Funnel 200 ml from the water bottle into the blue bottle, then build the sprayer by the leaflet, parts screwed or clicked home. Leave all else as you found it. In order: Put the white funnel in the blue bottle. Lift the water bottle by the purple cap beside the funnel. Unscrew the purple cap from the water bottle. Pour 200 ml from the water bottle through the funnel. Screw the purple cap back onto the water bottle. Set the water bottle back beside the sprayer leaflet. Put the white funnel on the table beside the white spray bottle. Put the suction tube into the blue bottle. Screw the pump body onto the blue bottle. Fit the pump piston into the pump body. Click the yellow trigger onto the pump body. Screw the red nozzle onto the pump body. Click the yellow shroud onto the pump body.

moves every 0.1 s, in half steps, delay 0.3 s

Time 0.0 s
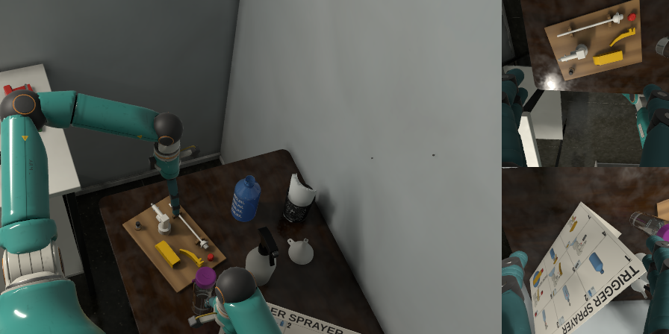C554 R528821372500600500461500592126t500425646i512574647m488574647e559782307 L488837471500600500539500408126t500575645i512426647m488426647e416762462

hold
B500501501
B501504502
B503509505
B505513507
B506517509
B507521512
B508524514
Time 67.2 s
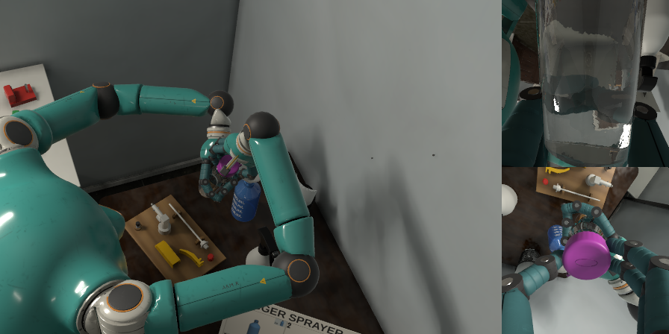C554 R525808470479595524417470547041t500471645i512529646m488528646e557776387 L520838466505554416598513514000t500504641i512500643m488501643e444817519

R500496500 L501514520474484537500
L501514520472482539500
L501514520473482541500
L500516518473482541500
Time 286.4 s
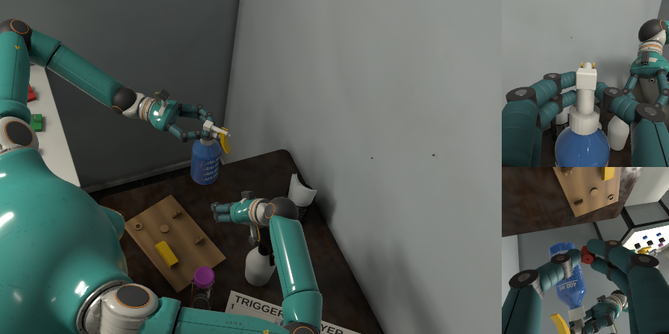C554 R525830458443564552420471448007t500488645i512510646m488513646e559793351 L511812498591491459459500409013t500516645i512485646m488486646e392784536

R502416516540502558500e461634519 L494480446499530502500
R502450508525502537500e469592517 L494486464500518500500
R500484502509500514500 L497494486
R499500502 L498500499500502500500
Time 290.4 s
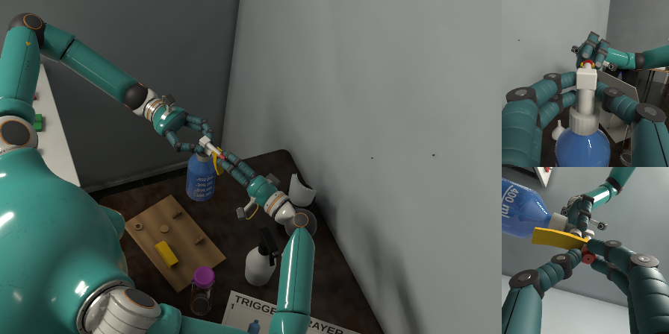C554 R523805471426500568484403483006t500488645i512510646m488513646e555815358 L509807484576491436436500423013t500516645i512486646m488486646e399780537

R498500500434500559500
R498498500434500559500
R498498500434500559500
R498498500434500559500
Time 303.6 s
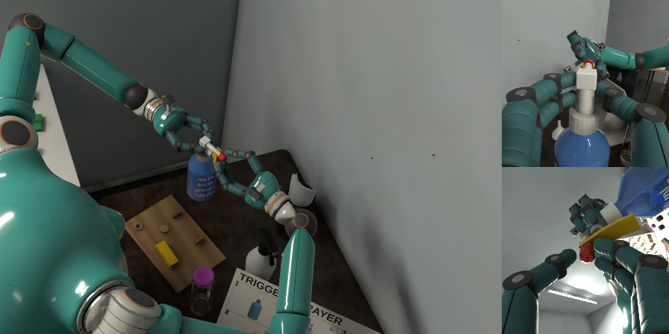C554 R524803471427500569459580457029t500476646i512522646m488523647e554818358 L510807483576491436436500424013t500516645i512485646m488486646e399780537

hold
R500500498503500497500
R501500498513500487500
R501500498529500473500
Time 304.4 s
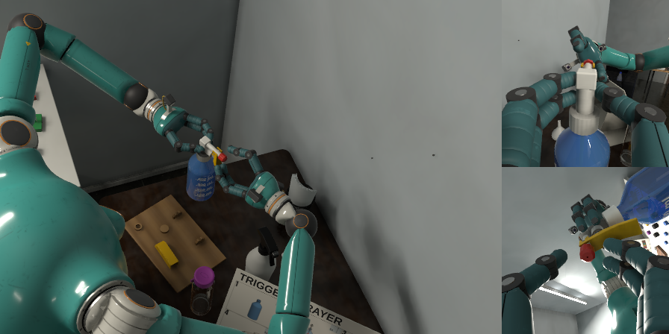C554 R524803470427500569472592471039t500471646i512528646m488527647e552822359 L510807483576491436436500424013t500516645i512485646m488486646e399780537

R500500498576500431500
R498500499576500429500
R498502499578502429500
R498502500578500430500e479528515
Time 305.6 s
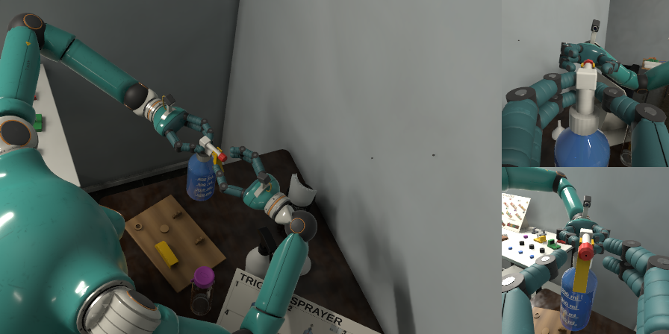C554 R524804470427499568564464568039t500471646i512528646m488527647e538842371 L510807483576491436436500424013t500516645i512485646m488486646e399780537

R500500502576500429500
R500500502576500431500
R500500502576500431500 Lt500471484
R500504502576500429500
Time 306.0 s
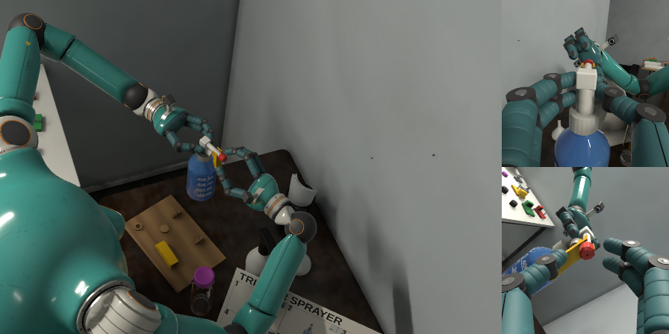C554 R524804470428500569527408528039t500471646i512528646m488527647e533845376 L509807483576491436436500424013t500516645i512485646m488486646e399780537

R501502504576500429500
R501502504576500431500
R500500502576500431500
R500500502566500439500
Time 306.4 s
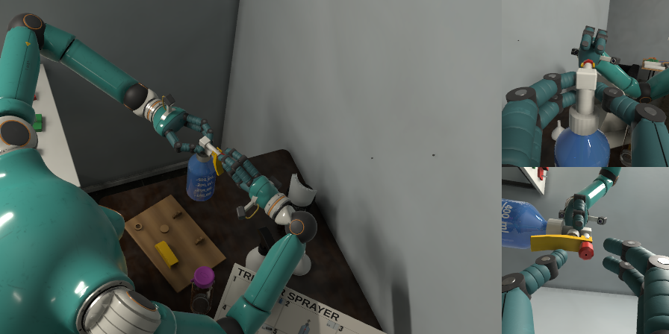C554 R524804470428500569474408472039t500471646i512528646m488527647e530847380 L509807483576491436436500424013t500515645i512485646m488486646e399780537

R500498500537500465500
hold
hold
R500500500500500500500
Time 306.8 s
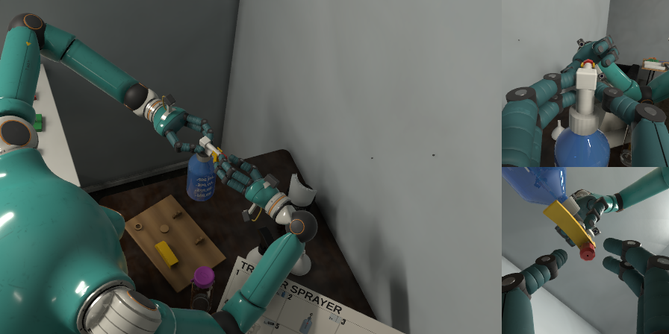C554 R524804470427499568440453435039t500471646i512528646m488527647e528848383 L510807483576491436436500424013t500515645i512485646m488486646e399780537

hold
R499500502
R497502503
R497502503
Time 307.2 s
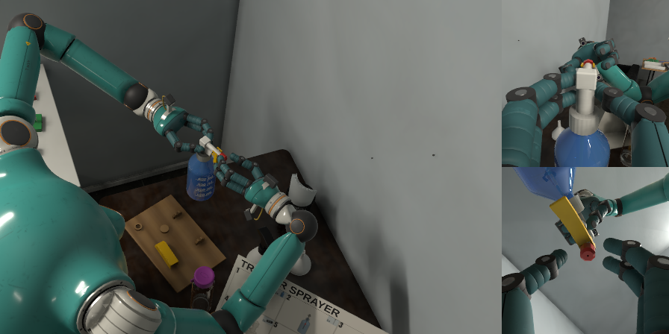C554 R524804470427500569439456435039t500471646i512528646m488527647e528848383 L510807483576491436436500424013t500515645i512485646m488486646e399780537

hold
hold
Rt500505500i500495500m500495500
hold
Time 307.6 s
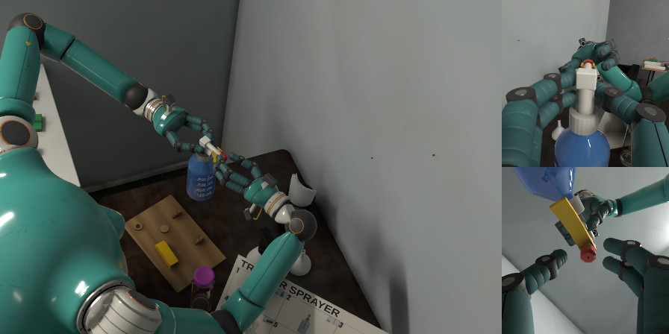C554 R524804471427500569439455435039t500471646i512528646m488527647e528848383 L510807483576491436436500424013t500515645i512485646m488486646e399780537

Rt500505500i500495500m500495500
Rt500505500i500495500m500495500
Rt500505500i500495500m500495500
Rt500505500i500495500m500495500
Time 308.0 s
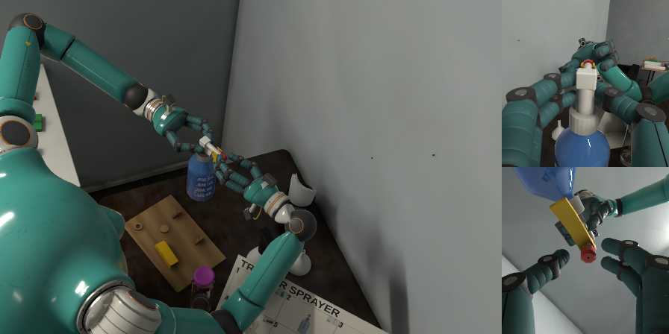C554 R524804471427499569439455435031t500475646i512524646m488523647e528848383 L510807483576491436436500424013t500515645i512485646m488486646e399780537

Rt500505500i500495500m500495500
Rt500505500i500495500m500495500
Rt500505500i500495500m500495500
Rt500505500i500495500m500494500
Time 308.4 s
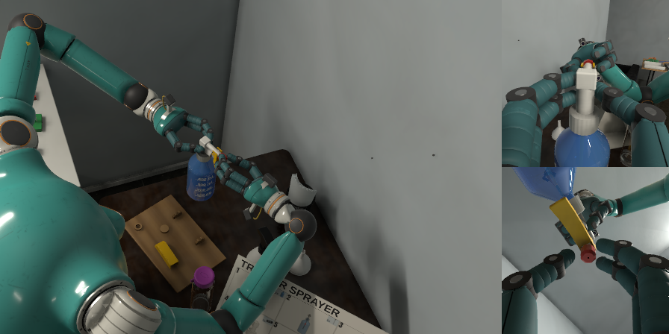C554 R524804471427499569439455435020t500481646i512518646m488518647e528848383 L510807483576491436436500424013t500515645i512485646m488486646e399780537

Rt500505500i500495500m500494500
Rt500500499i500498500m500499500
Rt500504498i500498499m500496498
Rt500508497i500495498m500494497
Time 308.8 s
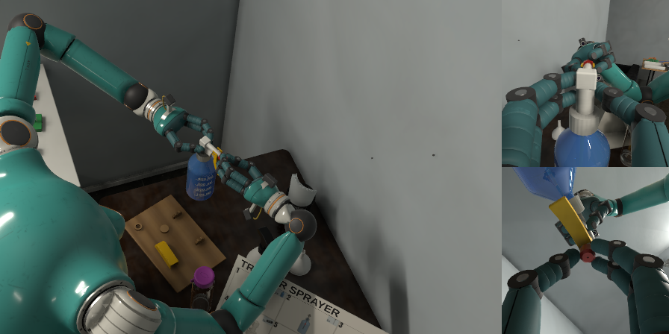C554 R524804471427499569439455435010t500486646i512513647m488513647e528848383 L510807483576491436436500424013t500515645i512485646m488486646e399780537

Rt500511495i500493497m500492496
Rt500510496
R500500500490500509500t500510496i500493497m500492497
R500500500461500536500t500507497i500495498m500493498
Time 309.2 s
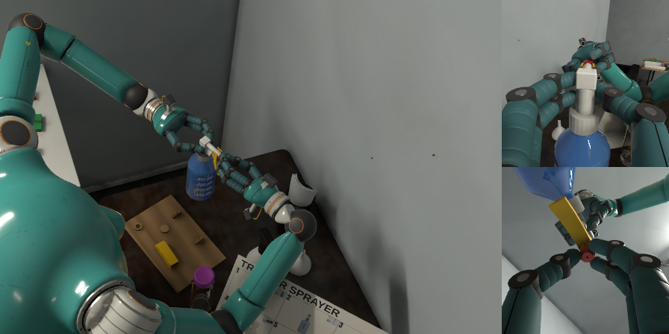C554 R524804471427499569439455435008t500487646i512512647m488512647e528848383 L510807483576491436436500424013t500515645i512485646m488486646e399780537

R500500498434500562500m500494498
R498502499422500571500
R498502499420500572500t500508497i500494498m500493497
R498500499422500571500t500509497i500493498m500492497
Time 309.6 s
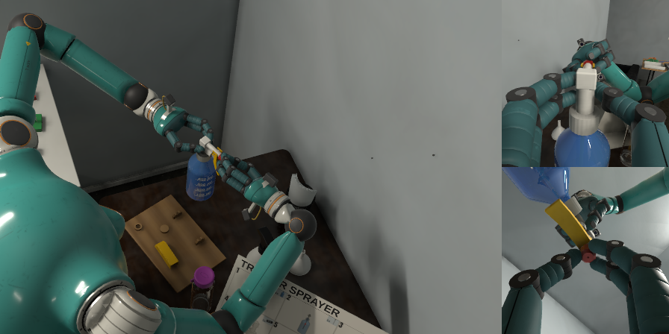C554 R524804471427499569449433446007t500488645i512512646m488512647e529847382 L510807483576491436436500424013t500515645i512485646m488486646e399780537

R500500498423500573500t500510496i500493497m500491497
R500500498421498574500m500492497e519488477
R498500499421498574500
R500498498422500571500
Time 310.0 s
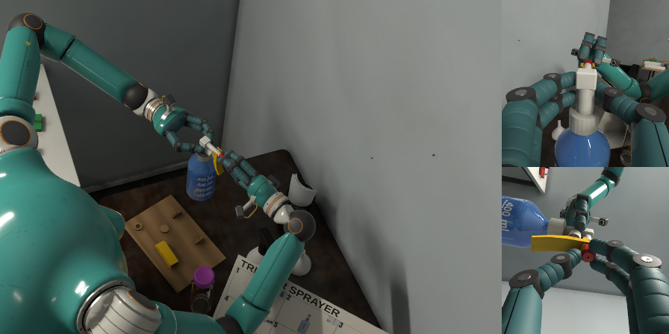C554 R523805470428500569498400498007t500488645i512512646m488512647e532846378 L510807483576491436436500424013t500515645i512485646m488486646e399780537

R500498498422500571500
R498498500421500574500
R500498500431500565500
R500500500461500536500
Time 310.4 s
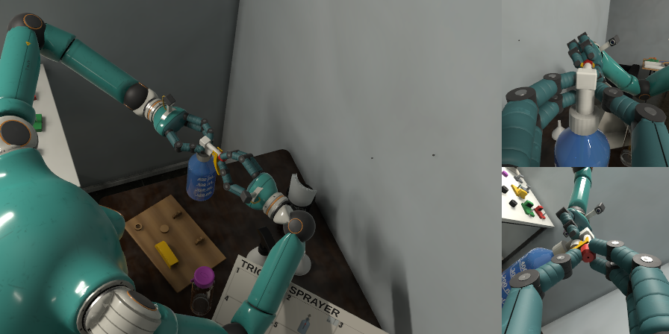C554 R523804470427500569549429551007t500488645i512512646m488512647e536843373 L510807483576491436436499423013t500515645i512485646m488486646e399780537

R500500500488500511500t500509496
Rt500506498i500495499m500494498
hold
R500500500495500503500
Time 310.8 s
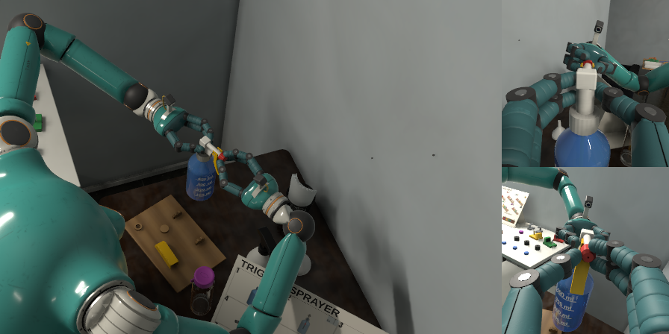C554 R523804470427499569567477570007t500488645i512512646m488512647e538841370 L510807484576491436436499423013t500515645i512485646m488486646e399780537

R500500500479500517500t500507497i500495498
R500498500468500530500
R500500500463500535500
R500500500462500538500
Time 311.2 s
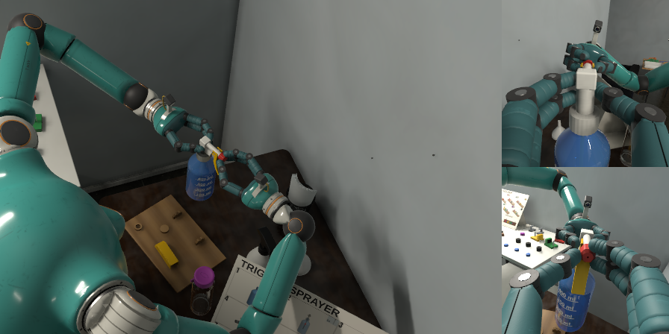C554 R523804470428500569568481571008t500487646i512512647m488512647e539840370 L510807484576491436436499423013t500515645i512485646m488486646e399780537

R500500500459500536500
R500498500461498536500
R500498502461500536500
R500500502461500536500e515482486
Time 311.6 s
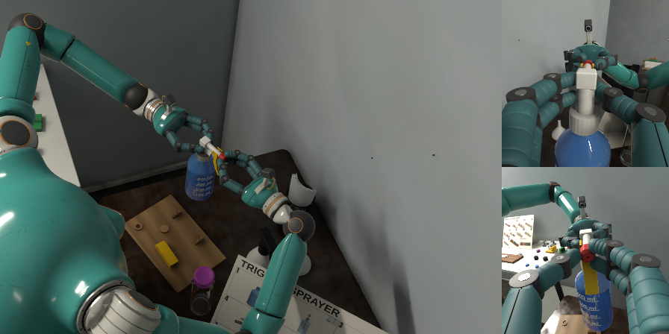C554 R523804470428499569568520571007t500487646i512511646m488512647e541838368 L510807484576491436436499423013t500515645i512485646m488486646e399780537

R500500500461500536500t500509497m500492497
R500500500462500538500t500510496m500491497
R500500500462500538500
R500500500463500533500i500497499m500490496
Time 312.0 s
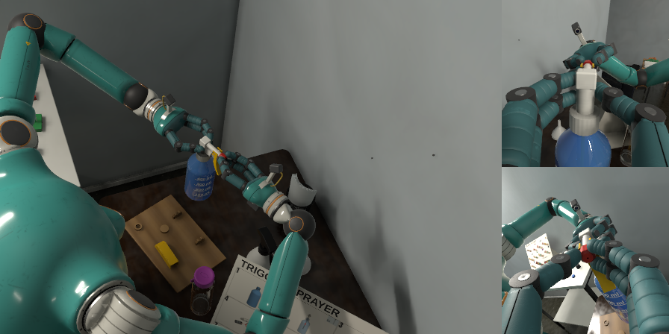C554 R523804470427500569556557560007t500487645i512510646m488513647e544835365 L510807484576491436436499423013t500515645i512485646m488486646e399780537

R500500500472500523500i500498499m500489496
R500500500483500516500i500500499m500488495
R500500500487500513500
R500502500486500511500
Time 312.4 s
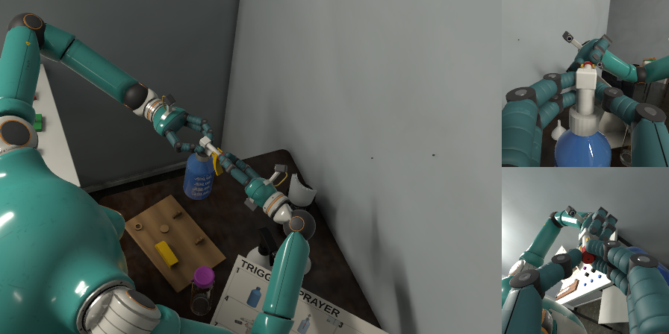C554 R523804470428500569538584540005t500488645i512507645m488514647e546832363 L510807483576491436436499424013t500515645i512485646m488487646e399780537

R500500500488500511500i500502501
R500500500487500513500
R500500500501500498500 L500500500500500500500
hold
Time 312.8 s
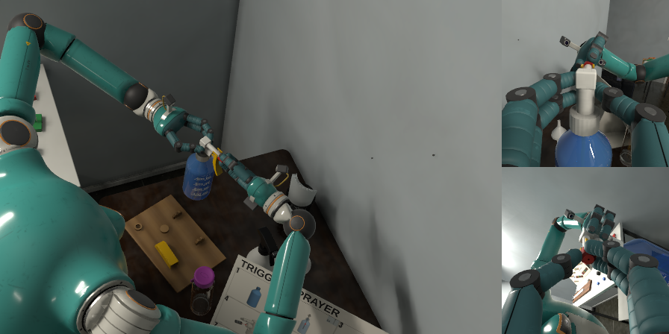C554 R523804470428500569529590531005t500488645i512507644m488514647e547831363 L510807483576491436435499424013t500515645i512485646m488487646e399780537

L500498500
hold
hold
Lm500521491
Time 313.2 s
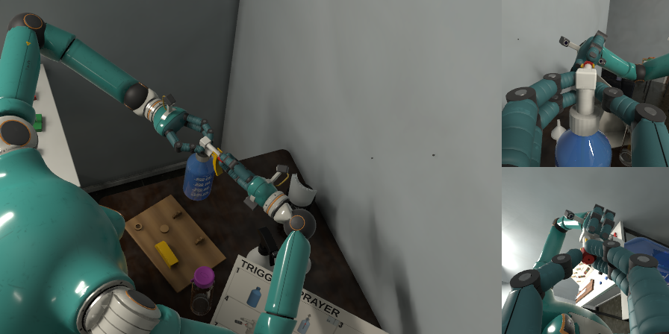C554 R523804471428500569529590531005t500488645i512507645m488515647e547831363 L510808483576491436435499424013t500515645i512485646m488487646e399780537

Rt500507497m500489496
Rt500502499i500501500m500496499
Rt500499500m500501500
Rt500498500i500503500m500502500
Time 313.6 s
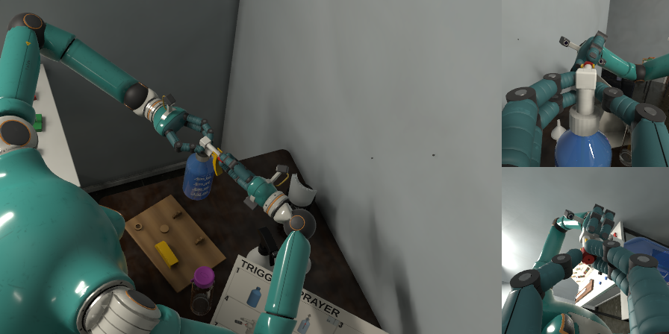C554 R523804470428500569529590531005t500488645i512507645m488515647e547831363 L510807483576491436435499424013t500515645i512485646m488487646e399780537

Rt500497500i500504501m500503500
Rt500496500i500506501m500504500
Rt500487499i500516501m500510499
Rt500483499i500517501m500510499
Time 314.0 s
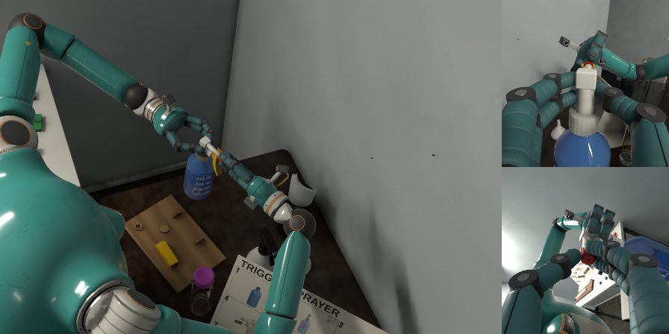C554 R523804470428500569529591531009t500486646i512508645m488516648e547831363 L509807483576491436435499424013t500515645i512485646m488486646e399780537

Rt500489500
Rt500497501
R503500497
R517500484t500501500
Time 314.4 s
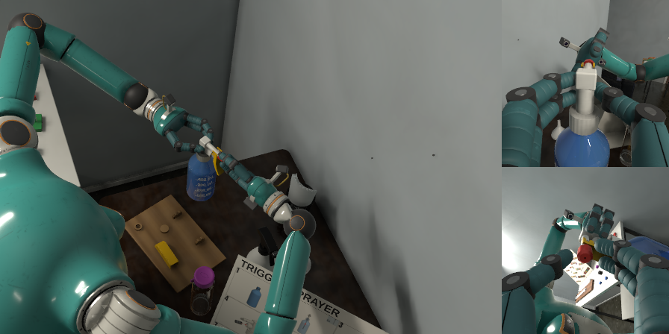C554 R523804470428500569529591531036t500472645i512524646m488526647e547831363 L510807483576491436435499424013t500515645i512485646m488486646e399780537

R534500468
R540500460
R538498462
R524500478
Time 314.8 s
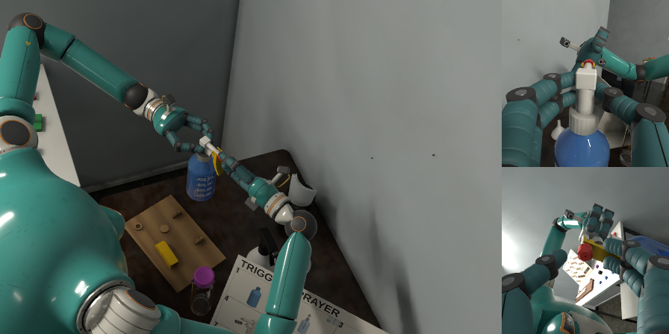C554 R526804468428500569529591531040t500471646i512527646m488528647e547831360 L510807483576491436435499424013t500515645i512485646m488486646e399780537

R507500494
hold
hold
hold
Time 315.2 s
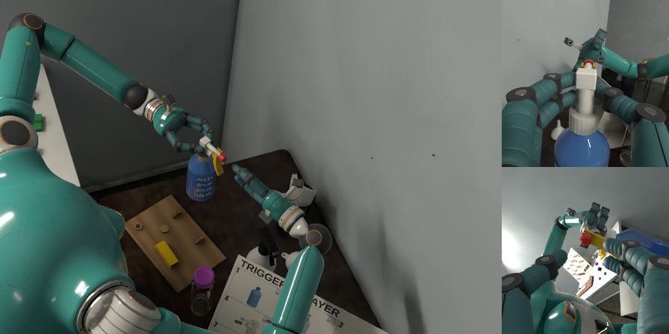C554 R532804462428500569529591531040t500471645i512527646m488528647e547830357 L510807483576491436435499424013t500515645i512485646m488486646e399780537

Re513476487
Re525454476
Re527448475
Re524448478
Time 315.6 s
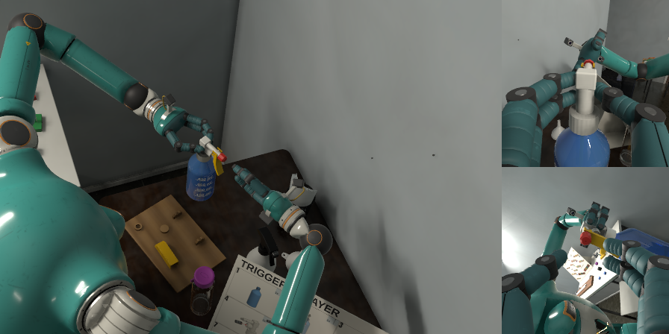C554 R532804462428500569529591531040t500471645i512527646m488528647e548828356 L510807483576491436435499424013t500515645i512485646m488486646e399780537

Re521446483
Re519446485
Re516448488
Re511464493
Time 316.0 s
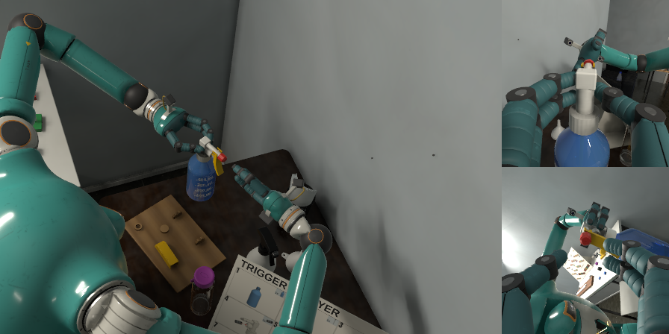C554 R532804462428500569529591531040t500471645i512528646m488528647e553816351 L510807483576491436435499424013t500515645i512485646m488486646e399780537

hold
hold
hold
hold
